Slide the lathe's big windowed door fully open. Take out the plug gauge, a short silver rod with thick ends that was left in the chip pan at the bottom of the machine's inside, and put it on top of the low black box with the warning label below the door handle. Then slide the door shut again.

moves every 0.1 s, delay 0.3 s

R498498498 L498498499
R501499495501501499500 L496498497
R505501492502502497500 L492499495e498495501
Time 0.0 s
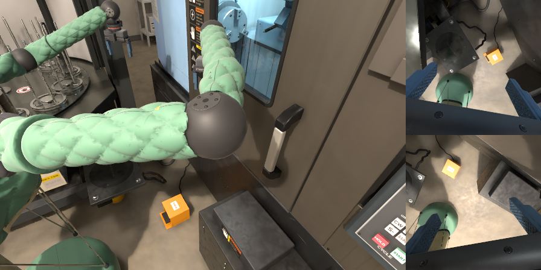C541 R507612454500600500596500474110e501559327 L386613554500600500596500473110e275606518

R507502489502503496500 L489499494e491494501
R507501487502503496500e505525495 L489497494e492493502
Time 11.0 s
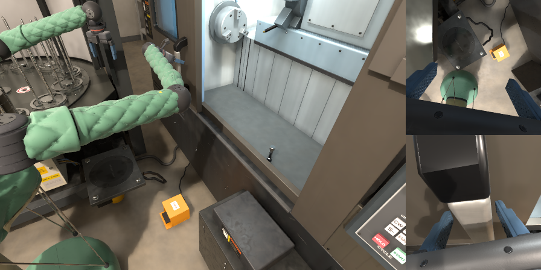C541 R464635591570547554561499421078e471615443 L368613545500600500596500473110e248591520

R474502467499501502500e504507494
R487508460498504503500e509508487
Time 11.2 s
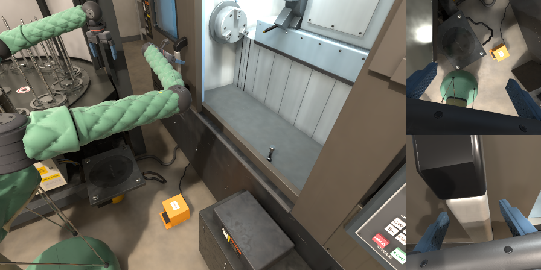C541 R464635589570547554561500421080e472616442 L368613545500600500596500473110e249591520

R509512455497506505500e515509479
R525515453497507506500e519510472
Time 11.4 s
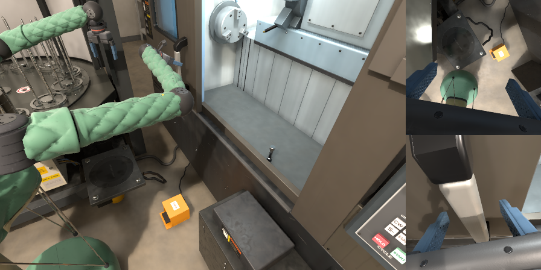C541 R459635583569548554561500421080e474617439 L369613544500600500596500473110e249591520

R532515455497508505500e518508472 L500499499
R534515457497508505500e516507473
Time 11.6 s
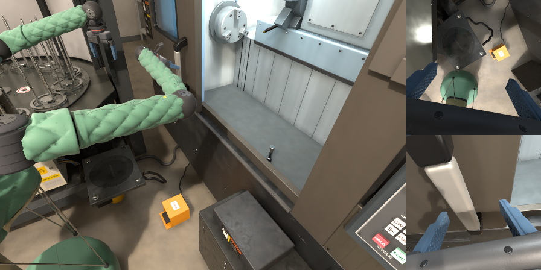C541 R458638574570550551559501419080e477617436 L368613544500600500596500473110e249591520

R534513459497508505500e515507473 L498499499
R535513460497508505500e514506473
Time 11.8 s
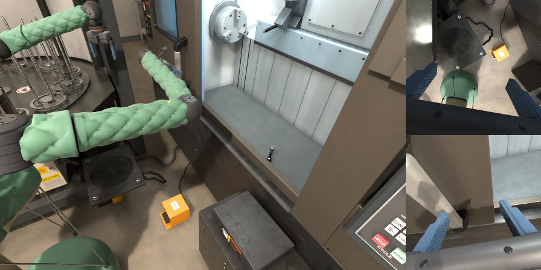C541 R464641564570554546555501416080e483619428 L368613544500600500596500473110e249591520

R536513461497508504500e513504474
R538512460497509504500e513503472
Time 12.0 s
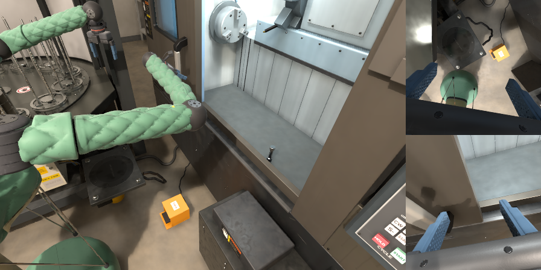C541 R472644555570558541549502413080e487620421 L369613544500600500596500473110e249591520

R539513460497509504500e511504474
R539512462497509504500e510502475
